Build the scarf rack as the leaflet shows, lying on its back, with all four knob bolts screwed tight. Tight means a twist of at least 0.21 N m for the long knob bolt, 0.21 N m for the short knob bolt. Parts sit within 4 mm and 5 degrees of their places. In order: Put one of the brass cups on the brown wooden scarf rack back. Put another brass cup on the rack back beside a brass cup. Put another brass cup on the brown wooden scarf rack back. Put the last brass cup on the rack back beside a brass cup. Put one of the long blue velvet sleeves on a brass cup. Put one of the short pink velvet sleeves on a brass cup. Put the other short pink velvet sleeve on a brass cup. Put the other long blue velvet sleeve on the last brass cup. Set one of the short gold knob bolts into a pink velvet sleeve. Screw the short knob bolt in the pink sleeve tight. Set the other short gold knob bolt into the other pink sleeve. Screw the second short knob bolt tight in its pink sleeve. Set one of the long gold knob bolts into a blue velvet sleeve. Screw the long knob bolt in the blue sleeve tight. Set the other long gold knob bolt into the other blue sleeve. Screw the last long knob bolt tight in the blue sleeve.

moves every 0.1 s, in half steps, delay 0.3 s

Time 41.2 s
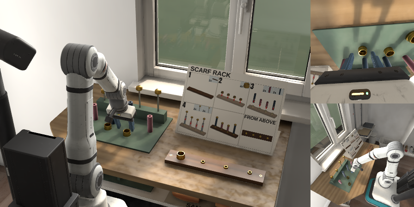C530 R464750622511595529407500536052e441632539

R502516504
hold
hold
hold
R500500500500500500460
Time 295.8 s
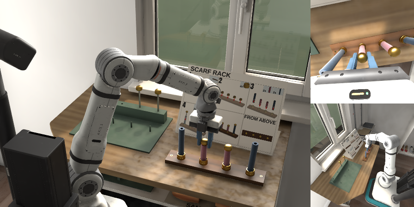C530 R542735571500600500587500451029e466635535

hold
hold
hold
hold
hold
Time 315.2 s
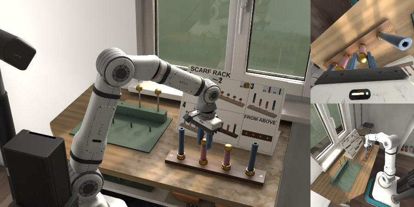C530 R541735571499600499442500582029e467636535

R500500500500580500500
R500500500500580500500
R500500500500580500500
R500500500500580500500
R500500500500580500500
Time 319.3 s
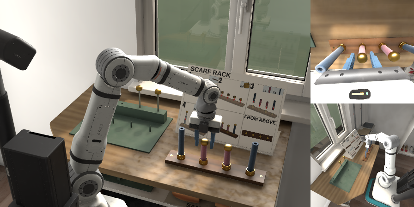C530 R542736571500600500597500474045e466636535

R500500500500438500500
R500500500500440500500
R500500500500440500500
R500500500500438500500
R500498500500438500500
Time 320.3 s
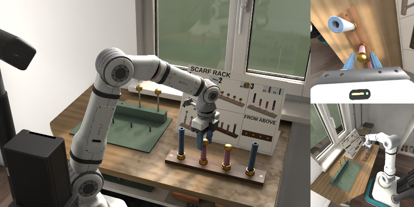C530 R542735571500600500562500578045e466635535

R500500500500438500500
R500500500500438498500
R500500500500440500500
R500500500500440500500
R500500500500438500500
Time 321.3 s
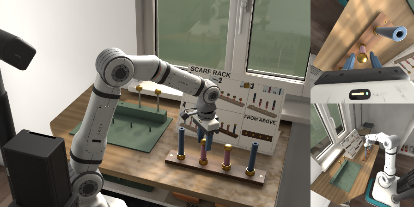C530 R541735571500600500453500588045e466635535

R500500500500446500500
R500500500500470500500
hold
hold
hold
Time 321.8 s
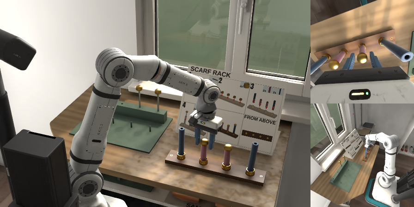C530 R541735571500600500414500551045e466636535

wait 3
R500500500500500500495
hold
hold
R500498500500500500495
hold
R500500500500500500495
hold
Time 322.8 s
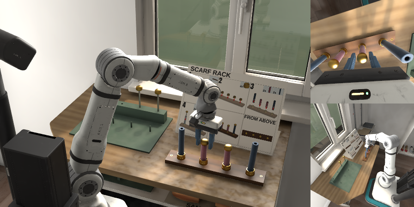C530 R541736571500600500414500551040e466636535

R500500500500500500495
hold
R500500500500500500495
hold
hold
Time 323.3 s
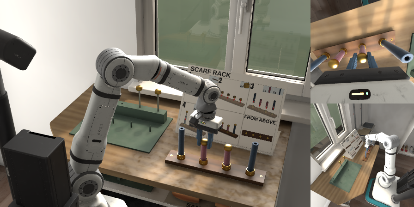C530 R541735571500600500414500551029e466636535

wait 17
R500500500500510500500
R500500500500540500500
R500500500500566500500
R500500500500578500500
R500500500500580500500
R500500500500580500500
R500500500500580500500
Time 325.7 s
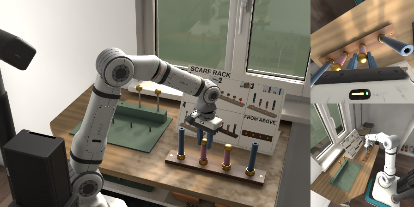C530 R541735571500600500436500577029e466636535

R500500500500580500500
R500500500500580500500
R500500500500580500500
R500500500500580500500
R500500500500580500500
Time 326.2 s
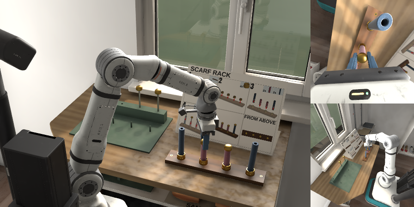C530 R542736571500600500506500600029e466636535

R500500500500580500500
R500500500500578500500
R500500500500578500500
R500500500500580500500
R500500500500580500500
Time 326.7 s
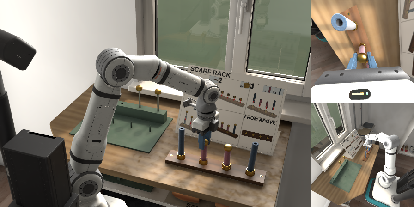C530 R542736571500600500572500569029e466636535

R500500500500580500500
R500500500500580500500
R500500500500580500500
R500500500500580500500
R500500500500570500500
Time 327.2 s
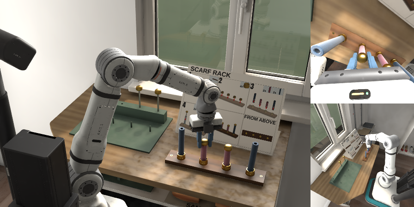C530 R542736571500600500600500510029e466636535

R500500500500540500500
hold
R500500500500502500500
hold
hold
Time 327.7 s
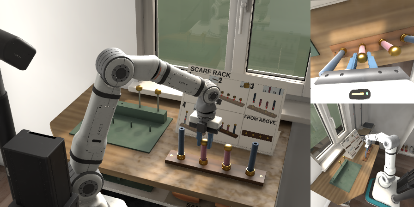C530 R542736571500600500587500450029e466636535

R500500500500500500516
hold
hold
hold
hold
hold
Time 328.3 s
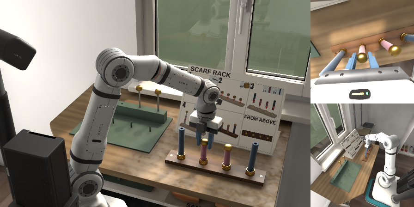C530 R542736571500600500586500449039e466636535

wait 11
R500500500500492500500
R500500500500470500500
R500500500500448500500
R500500500500438500500
R500498500500438500500
R500498500500438500500
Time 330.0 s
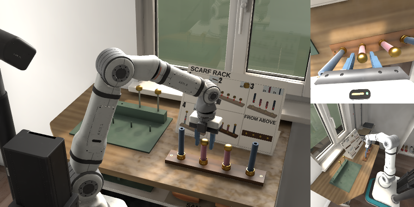C530 R542736571500600500591500458045e466636535

R500500500500438500500
R500500500500438500500
R500500500500438500500
R500500500500440500500
R500500500500440500500
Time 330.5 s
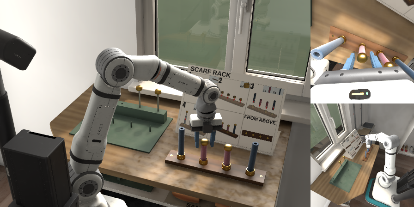C530 R542736571500600500599500514045e466636535

R500500500500438500500
R500500498500438500500
R500500498500438500500
R500498500500438502500
R498498500500438502500
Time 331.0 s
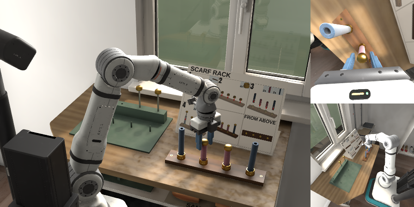C530 R542736571500600500571500571045e466636535

R500500500500438500500
R500500500500438498500
R500500500500438500500
R500500500500440500500
R500500500500440500500
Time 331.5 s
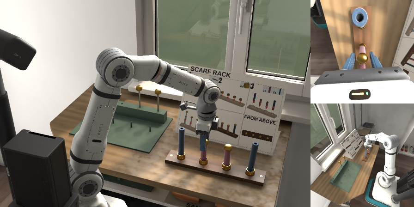C530 R542736571499600500526500597045e466636535

R500500500500438500500
R500500500500438500500
R500500500500438500500
R500498500500438500500
R500498500500438500500
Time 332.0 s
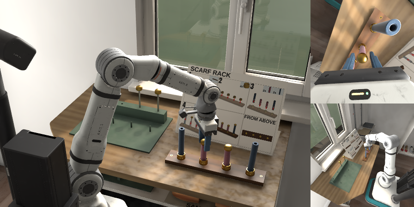C530 R541736571500600500469500595045e466636535

R500500500500438500500
R500500500500446500500
R500500500500470500500
hold
hold
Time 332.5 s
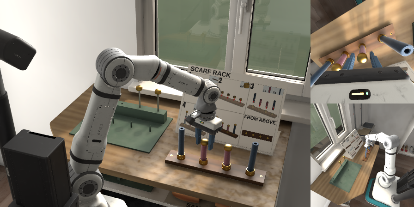C530 R541736571500600500418500558045e466636535

R500500500500500500500
hold
hold
hold
R500500500500500500495
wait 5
R500498500500500500495
hold
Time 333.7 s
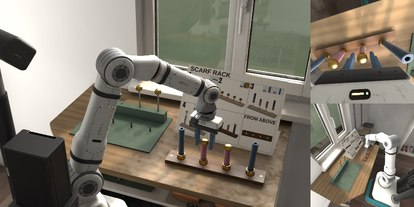C530 R541736571500600500414500551045e467636535

R500500500500500500495
hold
R500500500500500500495
hold
R500500500500500500495
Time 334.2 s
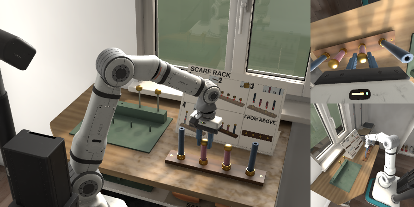C530 R541736571500600500414500551030e466636535

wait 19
R500500500500510500500
R500500500500540500500
R500500500500568500500
R500500500500578500500
R500500500500580500500
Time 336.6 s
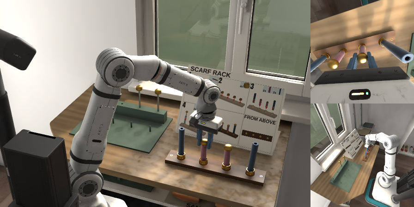C530 R541736571500600500417500556029e467636535

R500500500500580500500
R500500500500580500500
R500500500500580500500
R500500500500580500500
R500500500500580500500
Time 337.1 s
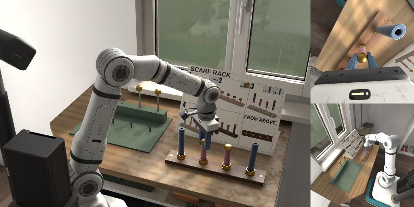C530 R542736571500600500469500595029e467636535

R500500500500580500500
R500500500500580500500
R500500500500578500500
R500500500500578500500
R500500500500580500500
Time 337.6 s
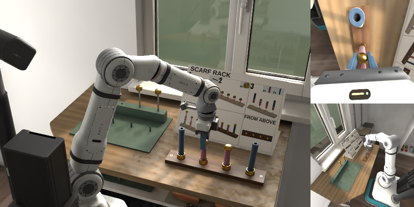C530 R542736571500600500549500587029e467636535

R500500500500580500500
R500500500500580500500
R500500500500580500500
R500500500500580500500
R500500500500580500500
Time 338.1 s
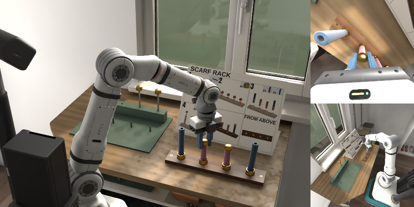C530 R542736571500600500592500538029e466636535

R500500500500580500500
R500500500500570500500
R500500500500540500500
hold
R500500500500502500500
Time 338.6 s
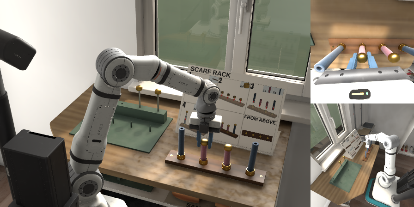C530 R542736571500600500594500465029e466636535

hold
hold
R500500500500500500516
hold
hold
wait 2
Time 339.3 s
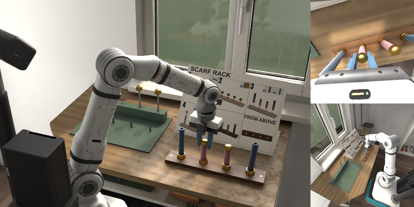C530 R542736571500600500586500449029e466636535

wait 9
R500498500500500500495
hold
hold
R500500500500500500495
hold
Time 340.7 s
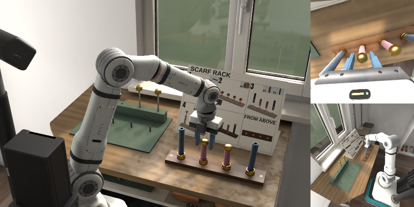C530 R542736571500600500586500449041e466636535

R500500500500500500495
hold
R500500500500500500495
hold
R500500500500500500495
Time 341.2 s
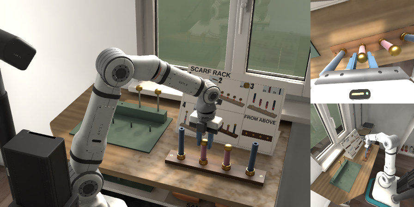C530 R542736571500600500586500449030e466636535

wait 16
R500500500500500500516
hold
hold
hold
hold
hold
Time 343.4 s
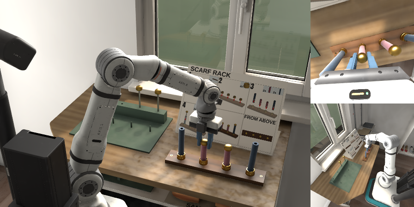C530 R542736571500600500586500449034e466636535

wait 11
R500500500500492500500
R500500500500470500500
R500500500500448500500
R500500500500438500500
R500498500500438500500
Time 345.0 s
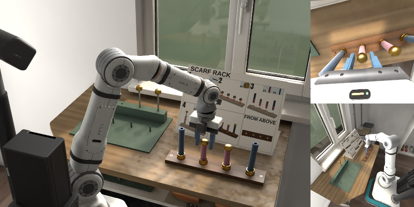C530 R542736571500600500588500453045e466636535

R500498500500438500500
R500500500500438500500
R500500500500438500500
R500500500500438500500
R500500498500440500500
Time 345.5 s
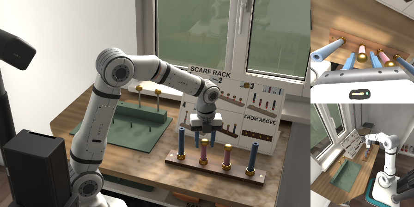C530 R542736571500600500599500514045e466636535

R500500498500440500500
R500500500500438500500
R498500500500438500500
R498500500500438500500
R500498500500438500500
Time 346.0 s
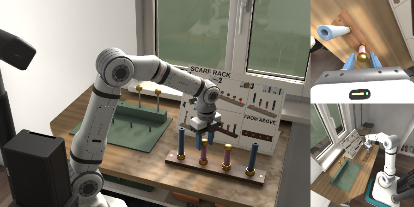C530 R542736571500600500575500566045e466636535

R500498500500438500500
R500500500500438500500
R500500500500438500500
R500500500500438500500
R500500500500440500500
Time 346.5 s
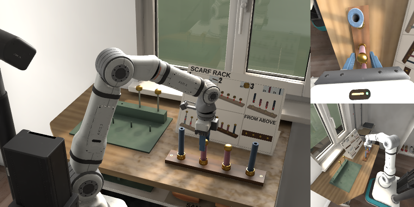C530 R541736571500600501526499597045e466635535

R500500500500440500500
R500500500500438500500
R500500500500438500500
R500500500498438500500
R500500500498438500500
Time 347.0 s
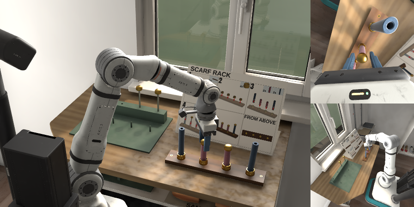C530 R541736571500600501469499595045e466635535

R500500500500438500500
R500498500500438500500
R500498500500446500500
R500500500500470500500
hold
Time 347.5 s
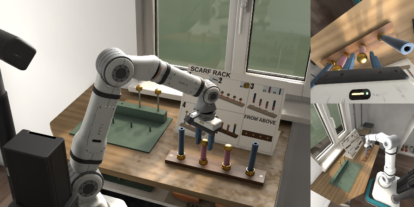C530 R541736571500600500422500562045e466636535

hold
R500500500500500500500
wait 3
R500498500500500500495
hold
hold
R500500500500500500495
hold
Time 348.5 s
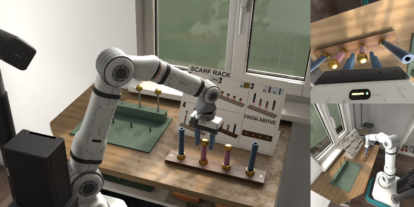C530 R541736571500600500414500551043e466636535

R500500500500500500495
hold
R500500500500500500495
hold
R500500500500500500495
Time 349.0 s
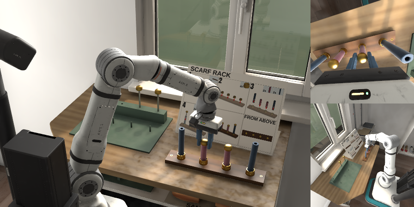C530 R541736571500600500414500551030e466636535

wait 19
R500500500500504500500
R500500500500516500500
R500500500500526500500
R500500500500530500500
R500500500500532500500
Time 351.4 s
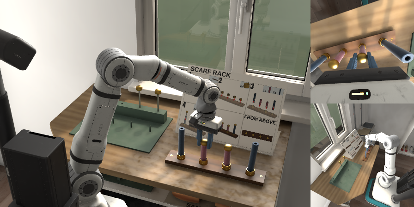C530 R541736571500600500417500555029e466636535

R500500500500532500500
R500500500500530500500
R500500500500530500500
R500500500500532500500
R500500500500532500500
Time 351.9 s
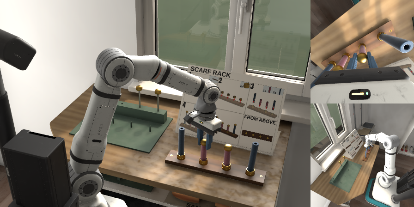C530 R541736571500600500434500575029e467636535

R500500500500530500500
R500500500500530500500
R500500500500530500500
R500500500500530500500
R500500500500532500500
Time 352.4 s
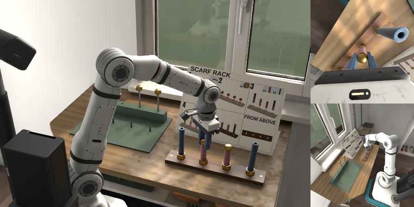C530 R542736571500600500458500591029e467636535

R500500500500532500500
R500500500500530500500
R500500500500530500500
R500500500500528500500
hold
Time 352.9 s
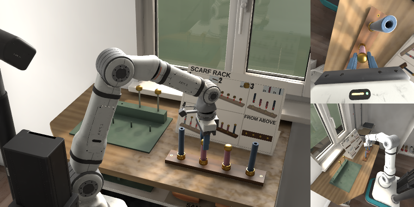C530 R542736571500600500489500599029e467636535

R500500500500504500500
hold
hold
R500500500500510500500
R500500500500536500500
R500500500500562500500
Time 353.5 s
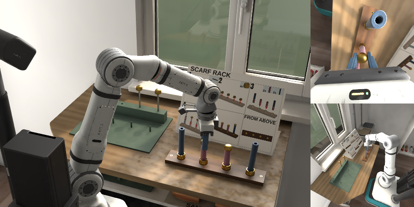C530 R542736571500600500501500600029e467636535

R500500500500574500500
R500500500500574500500
R500500500500574500500
R500500500500574500500
R500500500500574500500
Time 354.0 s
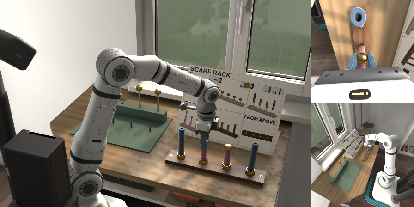C530 R542736571500600500546500589029e467636535

R500500500500574500500
R500500500500574500500
R500500500500576500500
R500500500500576500500
R500500500500574500500
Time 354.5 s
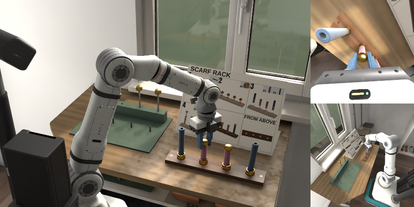C530 R542736571500600500589500545029e467636535

R500500500500574500500
R500500500500574500500
R500500500500566500500
R500500500500538500500
hold
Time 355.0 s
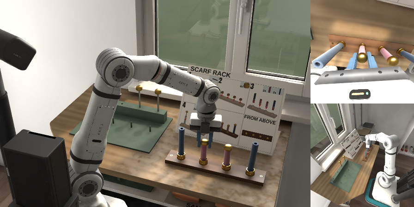C530 R542736571500600500595500470029e467636535

hold
R500500500500500500516
hold
hold
hold
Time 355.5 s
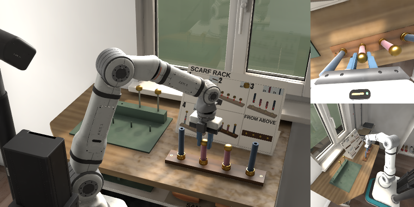C530 R542736571500600500586500449029e467636535

hold
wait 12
R500500500500492500500
R500500500500470500500
R500500500500448500500
R500500500500438500500
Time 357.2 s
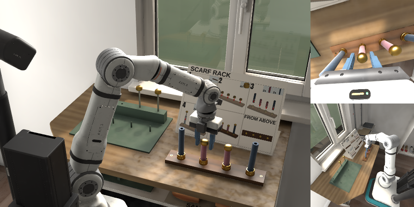C530 R542736571500600500586500449045e467636535

R500498500500438500500
R500498500500438500500
R500500500500438500500
R500500500500438500500
R500500500500438500500
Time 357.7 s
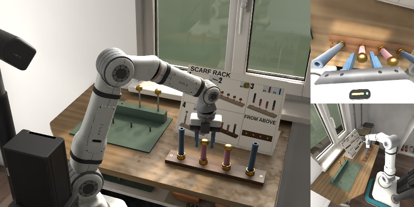C530 R542736571500600500600500496045e467636535

R500500500500440500500
R500500500500440500500
R500500498500438500500
R500500498500438500500
R500500500500438500500
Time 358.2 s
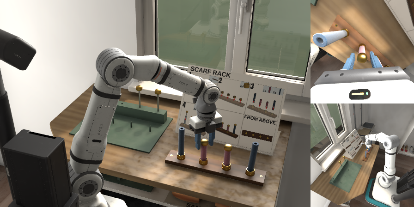C530 R542736571500600500586500552045e467636535

R500500502500438500500
R498498500500438500500
R498498500500438500500
R500500500500438500500
R500500500500438500500
